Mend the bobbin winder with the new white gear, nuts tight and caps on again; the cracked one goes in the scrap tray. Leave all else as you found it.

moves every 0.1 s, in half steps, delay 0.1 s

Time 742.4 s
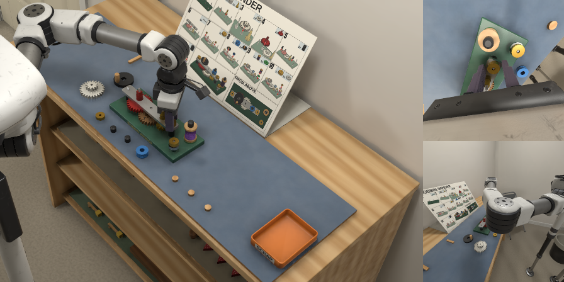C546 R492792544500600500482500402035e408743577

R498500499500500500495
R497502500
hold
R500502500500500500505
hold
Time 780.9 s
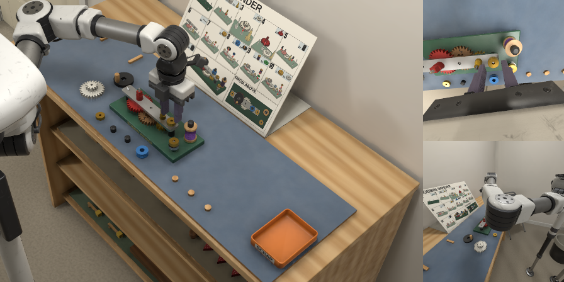C546 R492786544500600500570500429033e408740576

R500500500500596500500
R499498502500584500500
R500500500500568500500
R500502500500552500500
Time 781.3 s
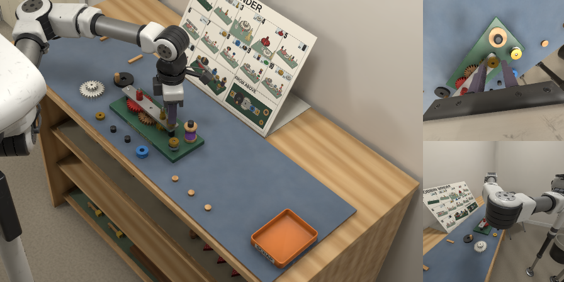C546 R492786544500600500507500400033e408739576

R500508497500532500500
R498516499
R500522500
R502524501
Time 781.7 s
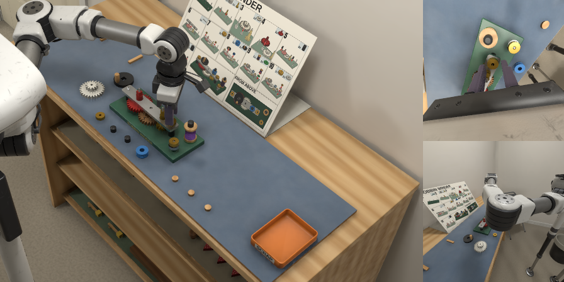C546 R492787544500600500481500402033e408741576

R502520501
R500516500500500500467
R500508500
hold
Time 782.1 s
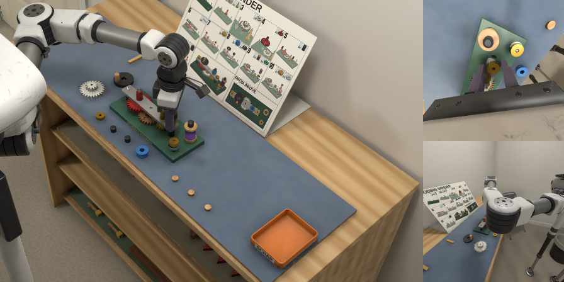C546 R492792544500600500481500402033e408743577

hold
hold
hold
hold
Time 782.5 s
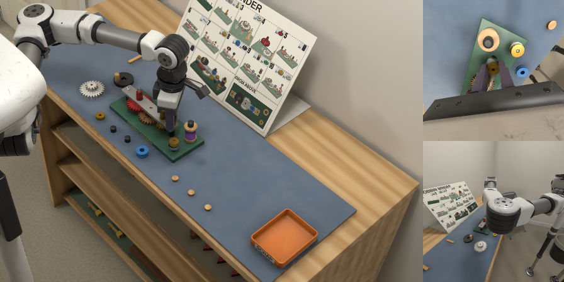C546 R492792544500600500481500402023e408743577

hold
R500500500500486500500
R500500500500474500500
R500498500500462500500
R500498500500456500500
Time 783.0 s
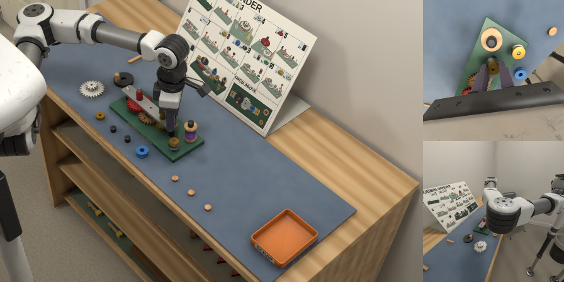C546 R492792544500600500494500400023e408743577

R498498499500446500500
R500498497500438500500
R500498497500430500500
R498496499500424500500
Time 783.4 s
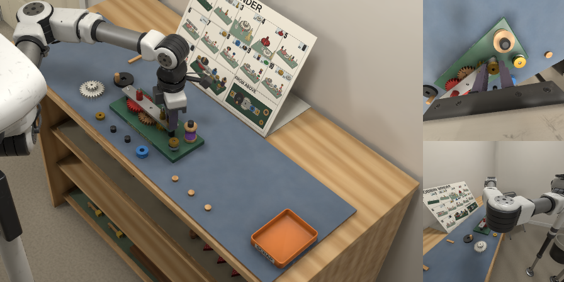C546 R492792544500600500535500406023e408741577

R498496499500418500500
R500496497500412500500
R500494497500410500500
R500492497500412500500
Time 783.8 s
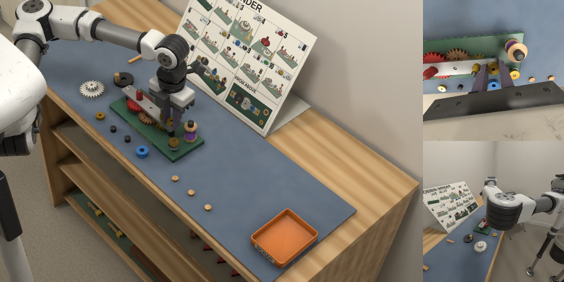C546 R492792544500600500583500444023e407739576

R500492497500412500500e500494500
R501492498500412500500
R500492500498412499500
R500492500498410499500
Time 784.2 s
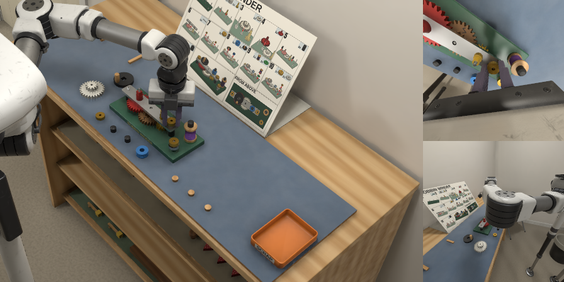C546 R492792544500600500600500506022e408737576

R500492500500412500500
R500490500500416500500
R500492500500422500500
R500498500500428500500
